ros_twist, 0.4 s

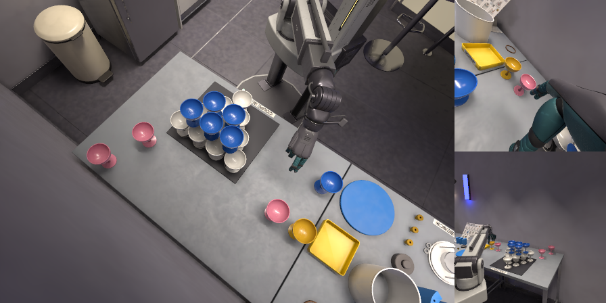R 460 540 194, 0 1 -100, 80 59 1, 93, tips 15 -10 122, 24 103 119, 6 105 123, -9 31 78, -19 32 70. Base. Camera 859 621 981, -22 -27 -94, -85 52 5

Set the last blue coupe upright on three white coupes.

twist: {linear: {x: -0.129, y: 0.190, z: -0.078}, angular: {x: -0.03, y: 0.01, z: 0.02}}
gripper: {position: 0.093}
thumb: {thumb_x: 0.000, thumb_y: 0.000, thumb_z: 0.000}
index: {index_x: 0.000, index_y: 0.000, index_z: 0.000}
middle: {middle_x: 0.000, middle_y: 0.000, middle_z: 0.000}
ring: {ring_x: 0.000, ring_y: 0.000, ring_z: 0.000}
little: {little_x: 0.000, little_y: 0.000, little_z: 0.000}
cmd_vel: {linear: {x: 0.000, y: 0.000}, angular: {z: 0.000}}
